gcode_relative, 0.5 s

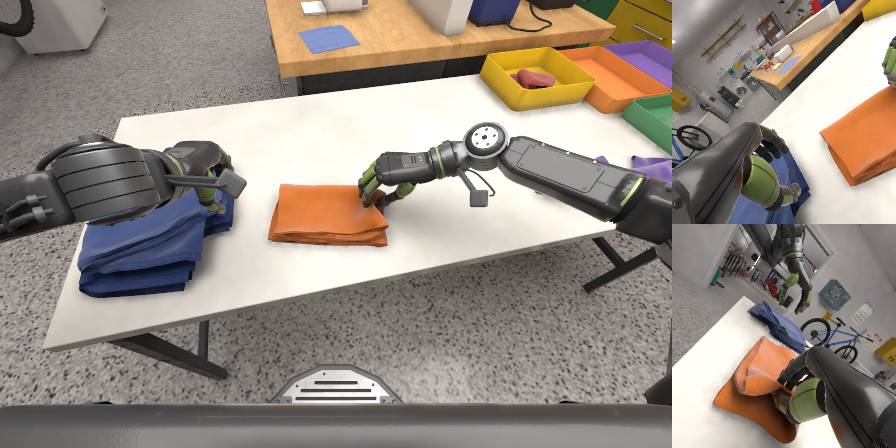R 465 -76 52, 1 41 -91, 3 91 41, 5, tips 15 39 122, 21 59 125, 4 58 125, -12 55 121, -27 57 109. L 417 193 142, 20 0 -98, -98 2 -20, 46, tips 15 -17 124, 21 -77 126, 4 -77 125, -13 -78 121, -27 -79 110. Base. Head 0 55. Camera 94 0 507, 57 0 -82, 0 -100 0

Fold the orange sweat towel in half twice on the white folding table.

T1 G91 G1 X0.0 Y0.1 Z0.3 A-0.7 B0.0 C0.0 S0.6
T1 M100 (thumb) 0.0 2.1 0.5
T1 M100 (index) 0.3 -1.3 -0.1
T1 M100 (middle) -0.1 -1.0 -0.6
T1 M100 (little) -0.1 -0.9 0.0
T2 G91 G1 X0.0 Y0.0 Z0.0 A0.0 B0.0 C0.0 S45.9
